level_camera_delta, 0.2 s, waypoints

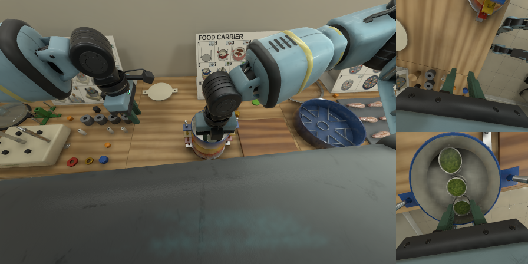R 49 413 209, 0 100 0, 100 0 7, 37. L -208 360 268, 1 100 0, 10 0 -100, 27. Base. Head -6 60. Camera 562, 0 87 50, 100 0 0

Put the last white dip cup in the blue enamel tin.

R500502500500500500495 B500500500 E501500
